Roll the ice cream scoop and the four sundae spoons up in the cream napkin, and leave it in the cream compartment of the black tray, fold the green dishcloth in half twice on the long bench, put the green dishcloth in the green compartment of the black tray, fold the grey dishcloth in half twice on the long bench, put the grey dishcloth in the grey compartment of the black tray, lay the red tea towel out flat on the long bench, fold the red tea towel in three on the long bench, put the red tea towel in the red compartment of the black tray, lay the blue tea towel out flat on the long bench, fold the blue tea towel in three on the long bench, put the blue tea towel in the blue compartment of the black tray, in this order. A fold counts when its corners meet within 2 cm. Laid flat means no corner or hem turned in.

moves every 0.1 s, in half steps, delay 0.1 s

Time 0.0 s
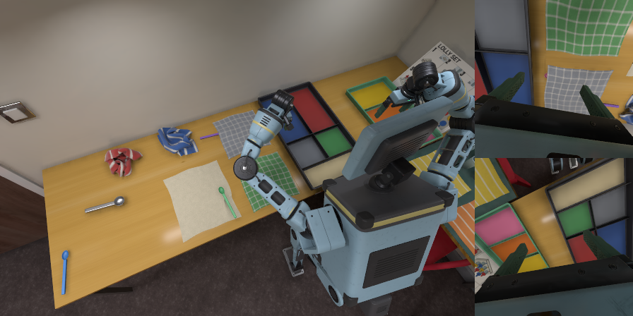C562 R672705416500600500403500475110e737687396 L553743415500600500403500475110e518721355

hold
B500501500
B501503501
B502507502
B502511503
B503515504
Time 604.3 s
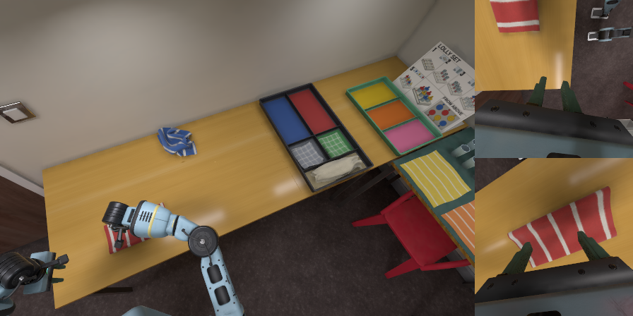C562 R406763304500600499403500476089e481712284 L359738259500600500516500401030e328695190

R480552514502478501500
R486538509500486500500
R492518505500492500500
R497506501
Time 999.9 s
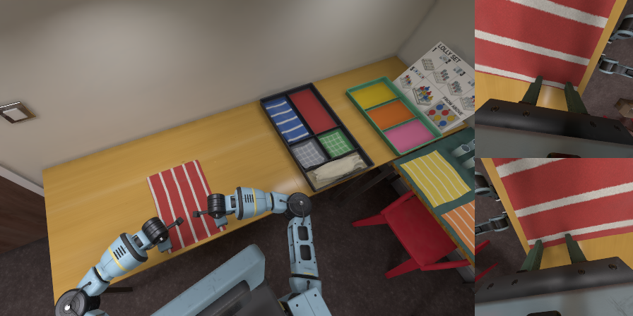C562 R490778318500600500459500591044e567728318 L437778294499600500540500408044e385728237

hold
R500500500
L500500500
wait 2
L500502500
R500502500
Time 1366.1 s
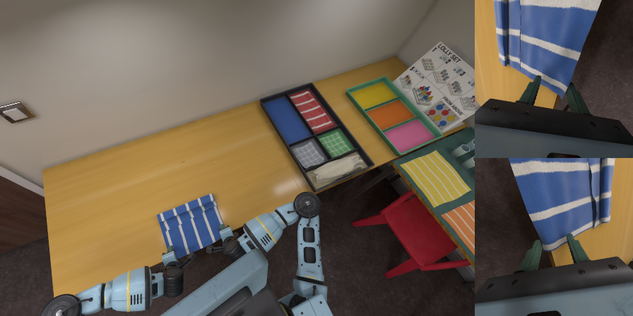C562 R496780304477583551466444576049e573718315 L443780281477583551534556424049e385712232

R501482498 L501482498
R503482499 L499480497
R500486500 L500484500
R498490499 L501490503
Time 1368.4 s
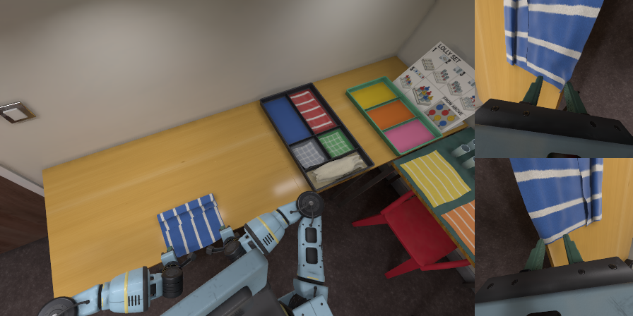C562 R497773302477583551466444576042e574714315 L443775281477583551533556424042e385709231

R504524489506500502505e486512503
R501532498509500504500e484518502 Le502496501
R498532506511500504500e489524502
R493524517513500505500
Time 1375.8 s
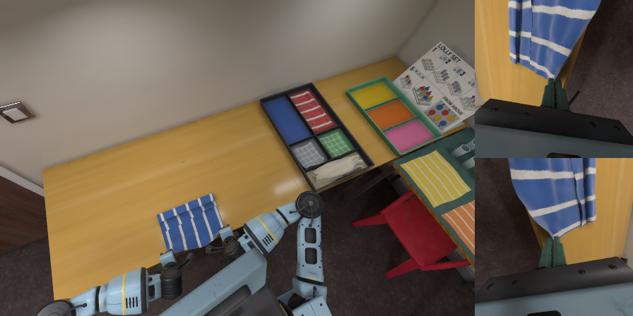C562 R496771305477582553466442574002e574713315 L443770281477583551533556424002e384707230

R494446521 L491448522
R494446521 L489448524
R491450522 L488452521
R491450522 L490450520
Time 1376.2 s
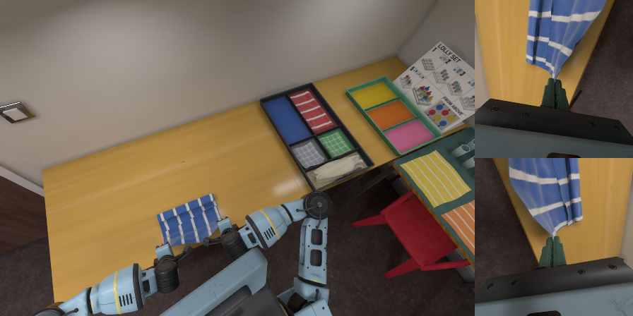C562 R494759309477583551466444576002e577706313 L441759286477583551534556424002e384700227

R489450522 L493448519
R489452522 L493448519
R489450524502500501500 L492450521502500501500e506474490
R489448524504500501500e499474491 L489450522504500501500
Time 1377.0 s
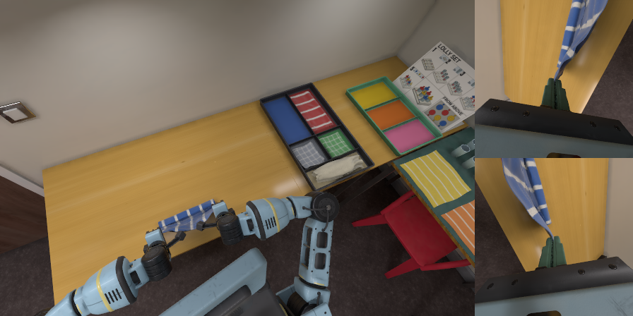C562 R490737319476581553467442574002e577696310 L437737295476581554533559426002e385691223

R487452527506500502500 L489450528506500502500e505496504
R487448527506500502500 L490450526506500502500e505504510
R487448527506500502500 L488452525507500505500e505502508
R487450527506500502500 L485452527507500503500e507492503
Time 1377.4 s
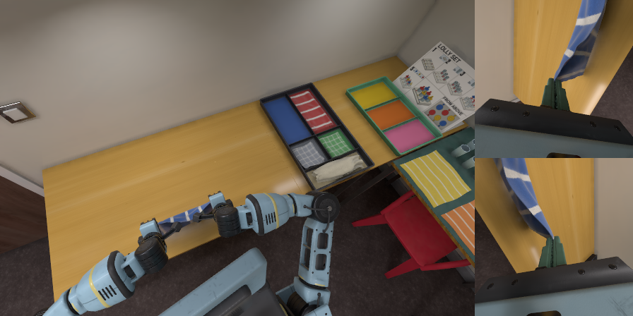C562 R487726325475579556468438572002e576693309 L434726301475579556532562428002e386690224

R489452528506500502500 L485452527506498502500
R489452528507500503500 L487448527506500502500
R488452530507500503500 L489450528506500502500
R488450530505500504500 L488452530507500503500
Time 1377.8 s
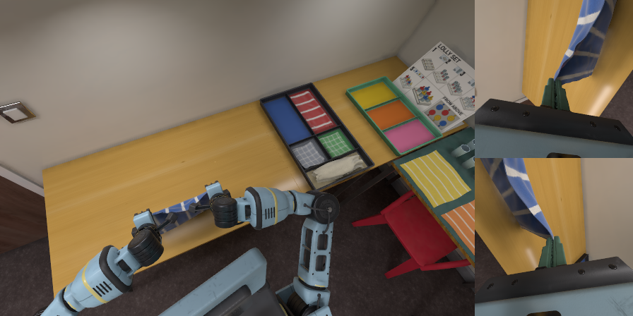C562 R484716331474576560469435569002e574690308 L431715306473576560531565431002e388688225

R488450530505500504500 L488452532507500503500e512494513
R487452527507500503500 L490454532507500503500e512502520
R485452528507500503500 L488456532507500503500e513500516
R486452531507500503500e478502502 L486456531507500505500
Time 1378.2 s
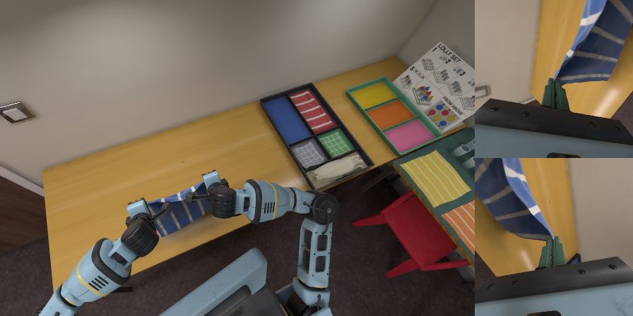C562 R482705338472573563470431566001e571686307 L429705313472572563530569434002e391687227

R486450531507500503500e476502501 L487450529507500505500
R488450530507500503500 L486450531507500503500
R487452529507500503500 L488452532507500503500
R486454531507500503500 L487448534507500503500
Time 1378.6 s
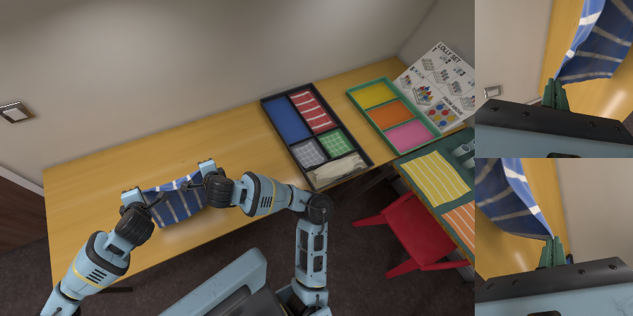C562 R479694344470569566472428563001e566685306 L426695320470569566528573437002e395684229

R486456531507500503500 L488450532507500503500
R487454534507500505500 L487452527507500503500
R486452531507500505500 L487452527507500503500
R488454530507500503500 L488454532507500503500
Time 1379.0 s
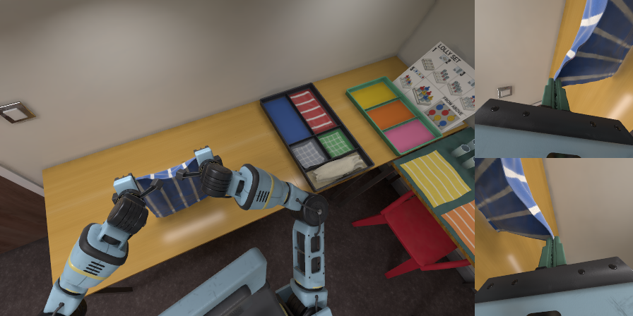C562 R475684351469565569473424559001e561682305 L423684327469565569526576441002e400681232

R491464522 L490464526506500502500
R495476518504500501500 L489474517504500501500
R496488509 L493486508504500501500
hold
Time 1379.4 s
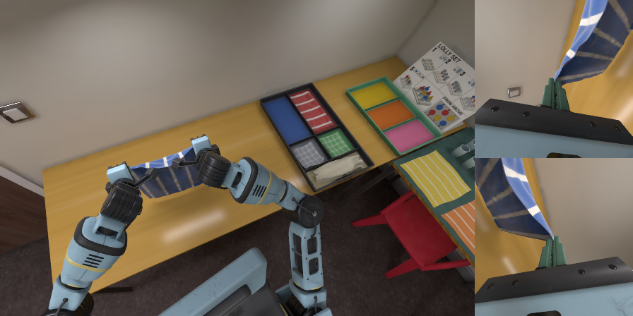C562 R474676356468562571475422557001e557680303 L420676332468562572525578443002e404679234

hold
hold
hold
hold
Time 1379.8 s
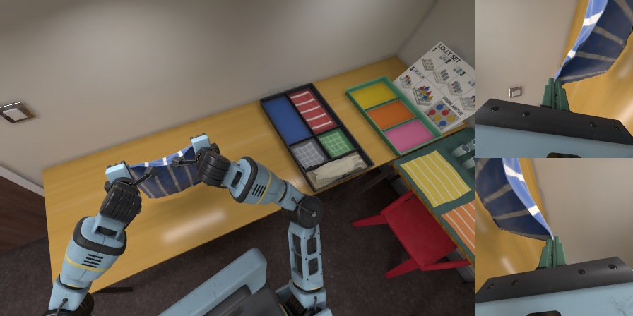C562 R473676357468562572475421556001e556680303 L420675332468561572525579444002e404679234

hold
hold
hold
hold
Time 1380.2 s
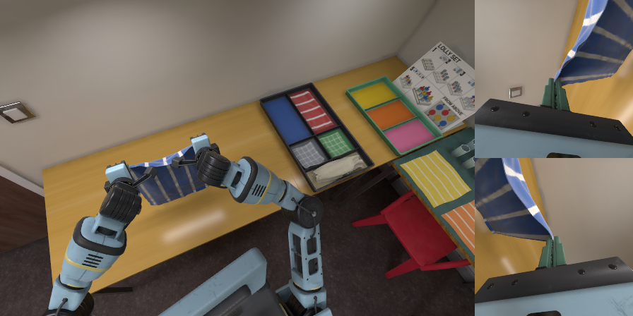C562 R473676357468562572475421556001e556680303 L420675332468561572525579444002e404679234

hold
hold
hold
hold
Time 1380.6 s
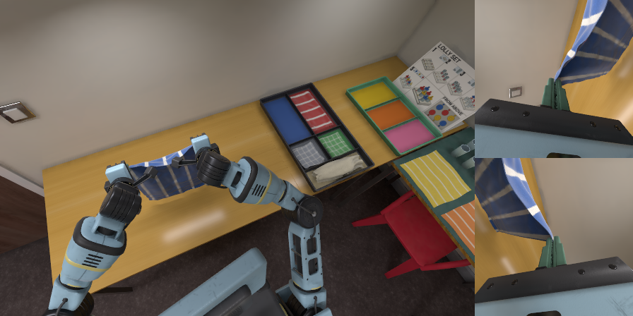C562 R473676357468562572475421556001e556680303 L420675332468561572525579444002e404679234

hold
hold
hold
hold
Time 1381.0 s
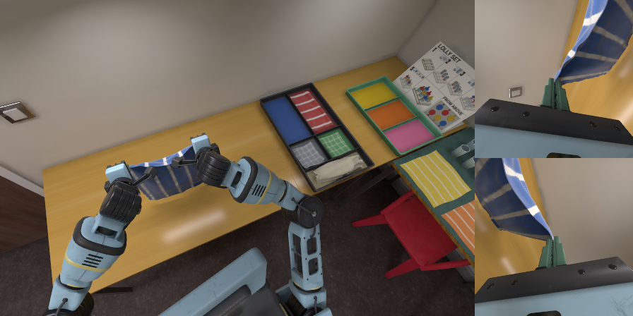C562 R473676357468562572475421556001e556680303 L420675332468561572525579444002e404679234

hold
hold
hold
hold
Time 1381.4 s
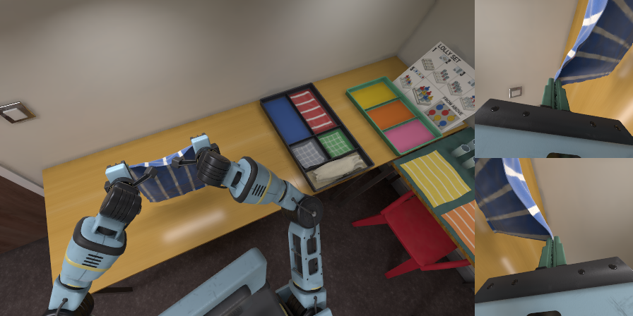C562 R473676357468562572475421556001e556680303 L420675332468561572525579444002e404679234

hold
hold
hold
hold
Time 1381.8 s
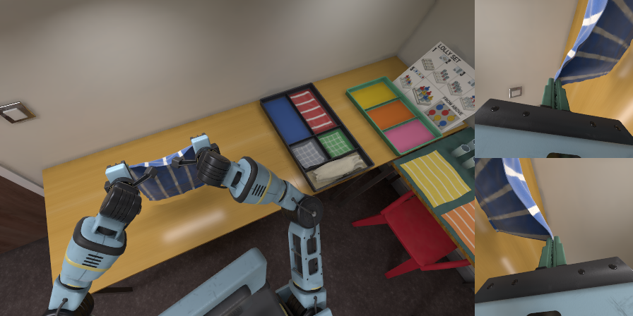C562 R473676357468562572475421556001e556680303 L420675332468561572525579444002e404679234

hold
hold
hold
B504500500
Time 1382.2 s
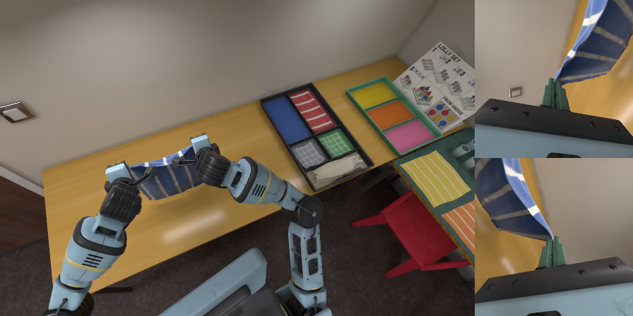C562 R473676357468562572475421556001e556680303 L420675332468561572525579444002e404679234

B516500500
B531499500
R496506511 B542499501
B544499501
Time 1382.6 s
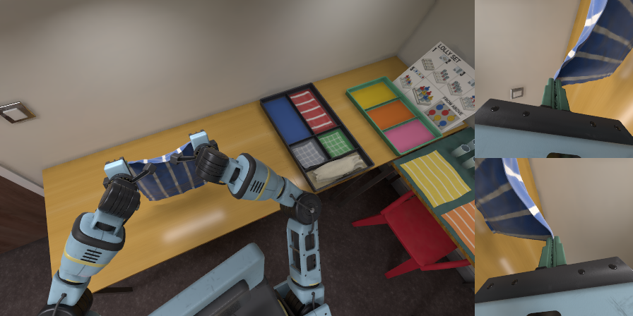C562 R471675361468561572475421556001e554680309 L418674337468561573525580445002e402679240

B535500500
B518500500
hold
hold
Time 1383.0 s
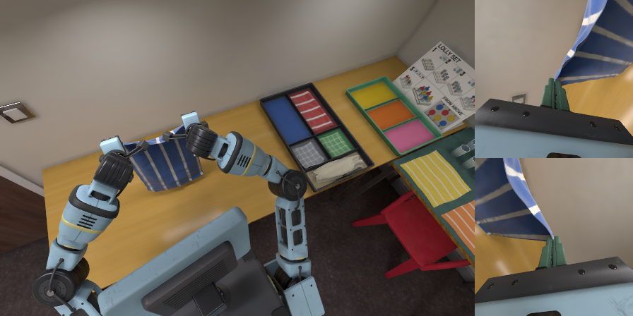C562 R464677378468562571474422557001e548680322 L411676353468562572525579444002e396679254

hold
hold
hold
hold
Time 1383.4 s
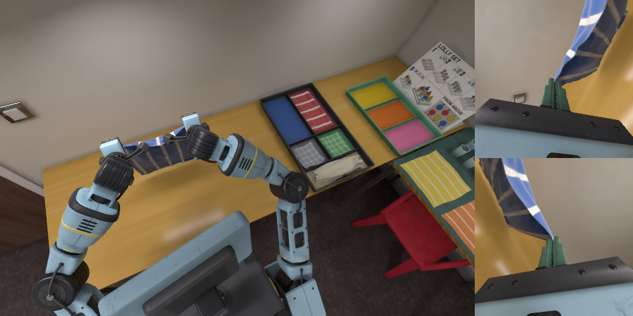C562 R465676376468562572475421556001e548680322 L412675351467561572525579444002e396679253

hold
hold
hold
hold
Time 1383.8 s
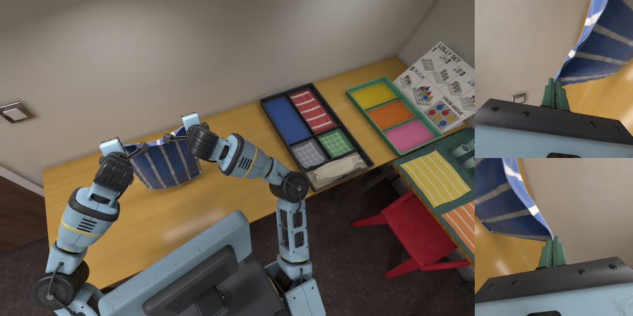C562 R465676376468562572475421556001e548680322 L412675351467561572525579444002e396679253

hold
hold
hold
hold
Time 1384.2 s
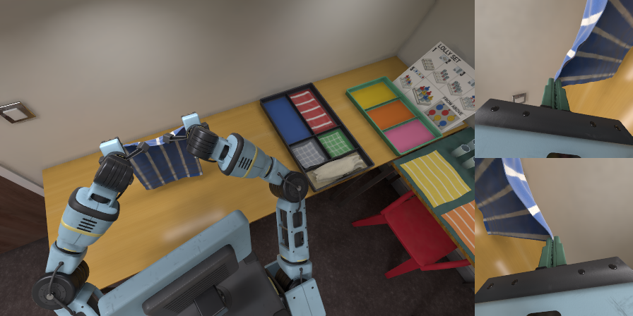C562 R465676376468562572475421556001e548680322 L412675351467561572525579444002e396679253

R499500502 L499500502
R496502509 L495502509502500501500
R490502520502500501500 L490506520
R485504533506500502500 L483508532504500501500
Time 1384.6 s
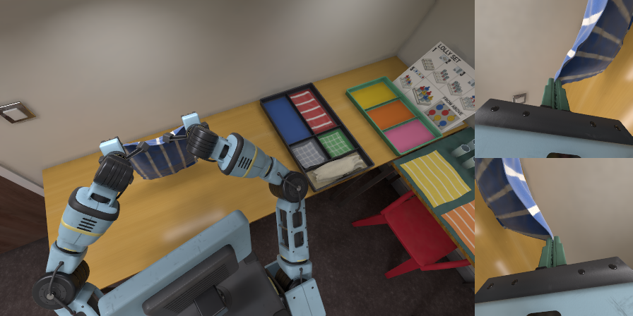C562 R465676376468562572475421556001e547680322 L411675352467561572525579445002e396679253

R482506540507500503500 L481510542506500502500
R483506545506500502500 L480510546506500502500
R483506543506500502500 L483508545507500503500
R481508542506500502500 L481510544
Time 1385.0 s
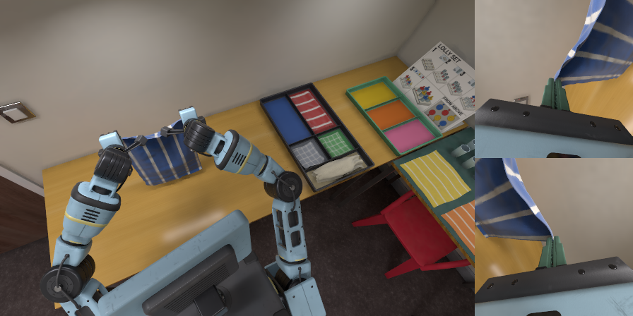C562 R461677385467559574476419553001e543682322 L407677360467558574524581447002e398681257

R481510542506500502500 L478512545504500501500
R480510541 L478514545
R480512541 L481516544
R478512539 L483514545
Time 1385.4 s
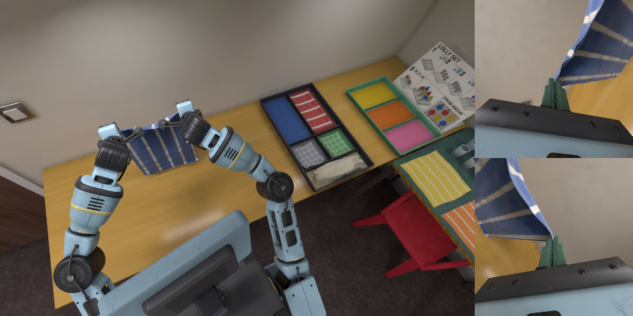C562 R457679394466556576477417551001e536684322 L403680370466556575523583449002e403684262

R479512537 L483514543
R483512532 L487512534
R489510522 L489506522
R499508504500500500500 L498506506
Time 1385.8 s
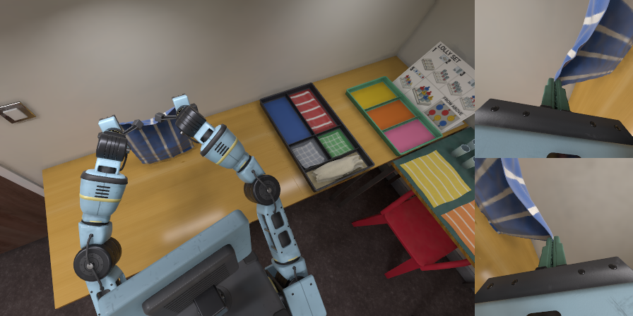C562 R452682402466556575477417551001e526687320 L399683379466556575523583449002e412687269

R505512487 L505512487
R512518475498500499500 L511518472498500499500
R514524465494500498500 L514522465494500498500
R516524459494500498500 L517522462494500498500
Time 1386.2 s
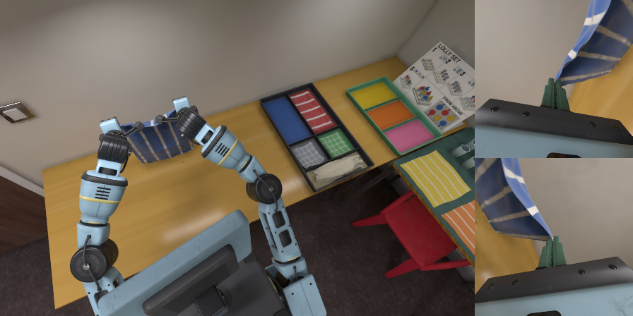C562 R453685400466556575477417551001e531688322 L400686377466556575523583449002e407688267

R519522458494500498500 L516520459494500498500
R520520460494500498500 L516520459494500498500
R521520463494500498500 L518520460494500498500
R520522465493500497500 L517522462493500497500
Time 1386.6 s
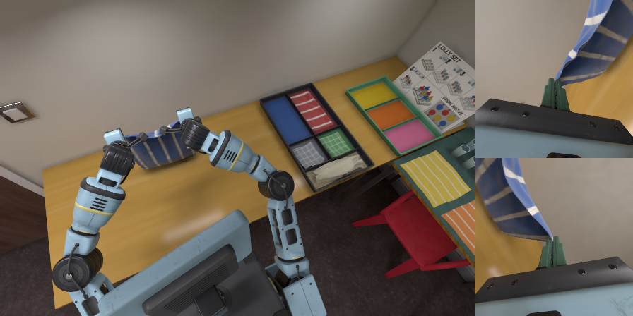C562 R457690391467560573476420554001e541688326 L404690368467559573524581446002e398688261

R519526467493500497500 L515522461493500497500
R516530465493500497500 L514526463493500495500
R514532463493500497500 L516530465493500495500
R516532465493500495500 L516532465493500497500
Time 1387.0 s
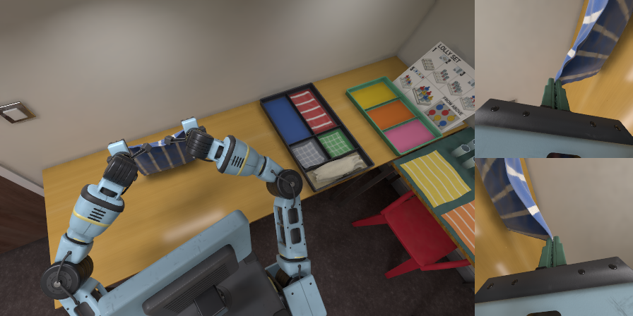C562 R461695384468564570474423558001e547690327 L407695360468563571526577442002e392689257

R517530468493500495500 L516530463493500497500
R516530465491500496500 L514530465491500496500
R516532465491500496500 L515530467491500496500
R516532465491500496500 L515530467491500496500
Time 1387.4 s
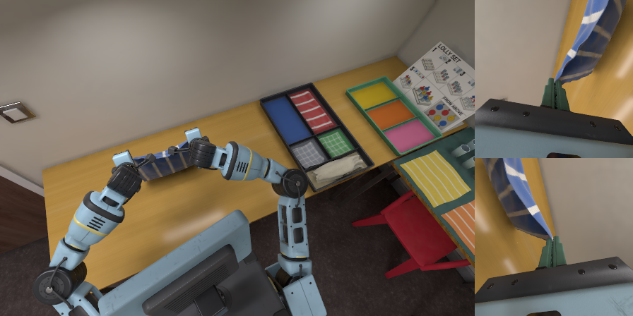C562 R465702376470568567472427562001e552691328 L411702352470568567528574438002e388690254

R515528467491500496500 L517528468491500496500
R510516480 L510518480
R503506493 L505506493
hold
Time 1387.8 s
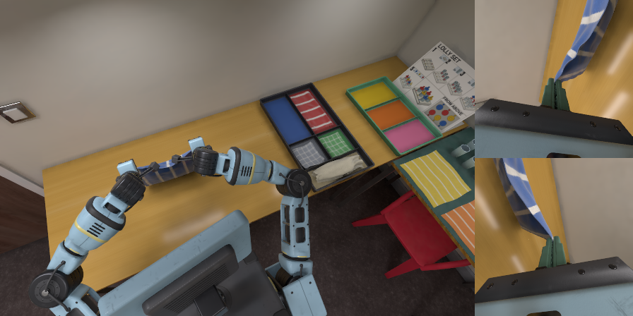C562 R468707370472572563470431566001e556693329 L414708346471572563529569434002e385692253

hold
hold
hold
R504514489496500499500 L505514487496500499500
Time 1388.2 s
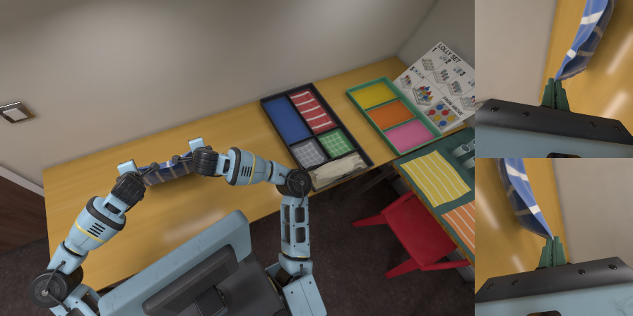C562 R468708369472572563470431566001e556693329 L414708346471572563530569434002e385692253

R508528475493500497500 L512528475491500495500
R511534466491500496500 L514534469490500494500
R512534464490500494500 L515534467489502496500
R514532465490500494500e513502501 L516532465491500496500e489502489
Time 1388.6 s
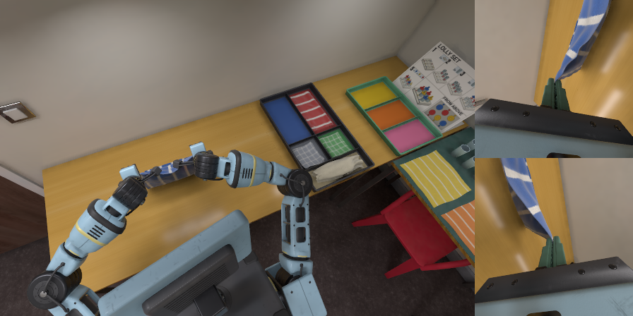C562 R469712365473576560469434569001e557694330 L416712342473576560531565431002e384693252

R516532463491500496500e515502499 L516530465491500496500
R517530466491500496500 L516530465489500496500
R517532468489500496500 L518532464490500494500
R512530470491500496500 L516532463491500495500
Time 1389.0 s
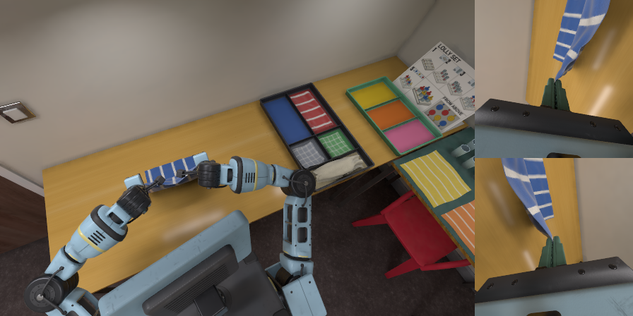C562 R472720357476580554467441573001e560695330 L419719334476581554533559426002e381695250

R512532470491500496500 L516536463491500496500
R514530469491500495500 L515536467491500496500
R517530468491500495500 L514536469493500497500
R513530466493500497500 L515534467493500497500
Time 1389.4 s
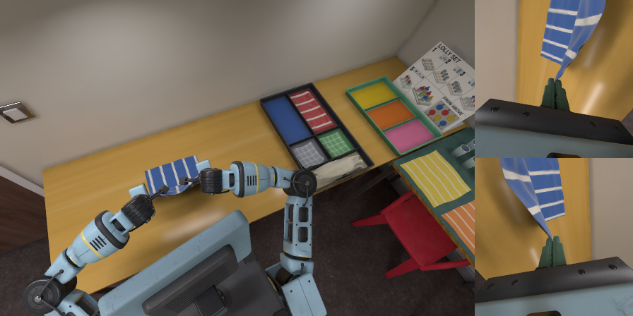C562 R475726351478584549465446577001e562697331 L423727326478584549535554423002e379697249

R513530466493500497500 L513532466491500496500
R515532467493500497500 L512532468491500496500
R517534468491500496500 L512534468493500497500e492506493
R517534468491500496500 L513534466493500497500e492504493
